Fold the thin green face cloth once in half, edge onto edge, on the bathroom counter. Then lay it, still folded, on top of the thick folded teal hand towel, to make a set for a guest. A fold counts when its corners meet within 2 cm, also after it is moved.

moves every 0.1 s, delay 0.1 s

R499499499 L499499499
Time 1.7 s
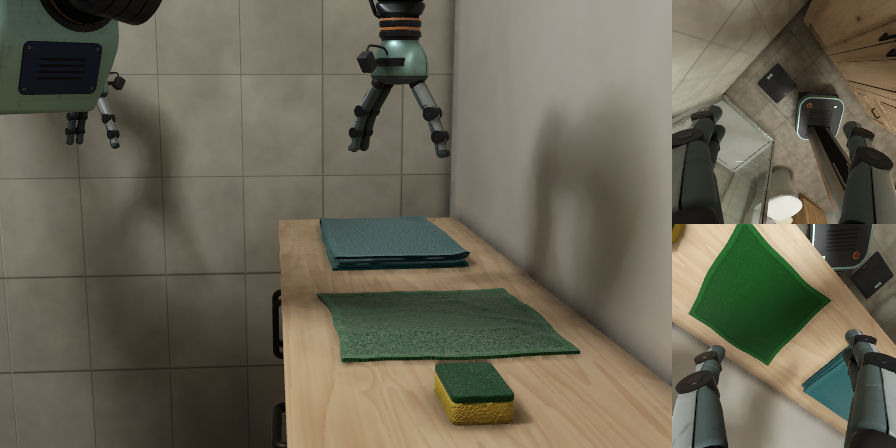C511 R526524536500600500424500565126t500425646i512574647m488574647e499439466 L377533665500600500576500435126t500575645i512426647m488426647e323421640

hold
hold
R500499498
R504500497501498500500
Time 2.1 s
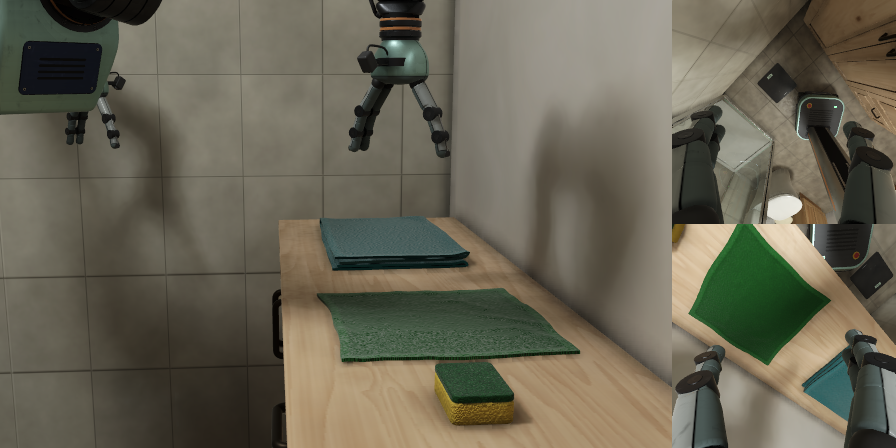C511 R526524536500600500424500565126t500425646i512574647m488574647e499439466 L377533665500600500576500435126t500575645i512426647m488426647e323420640

R509501496501495499500
R514503495501493499500
R519504493502492499500
R523506491502490499500
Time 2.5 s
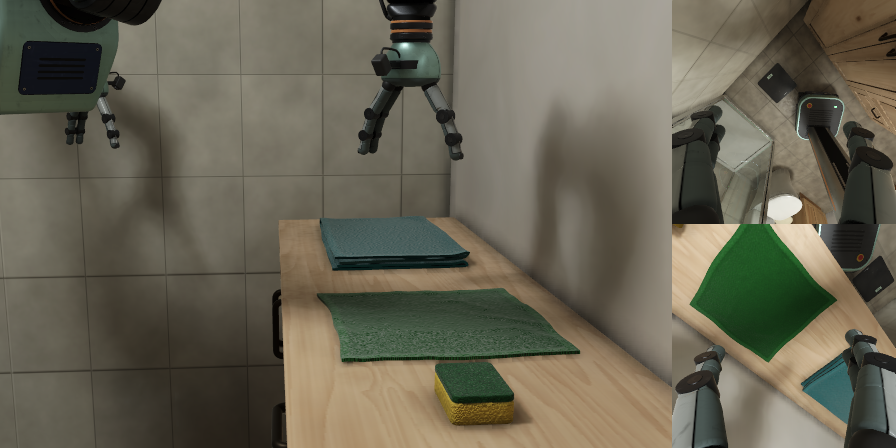C511 R533526534501600502418500558126t500425646i512574647m488574647e500443464 L377533665500600500576500435126t500575645i512426647m488426647e323420640

R526508487501488498500
R528510483501486498500
R529513480501485499500
R529515476501485499500
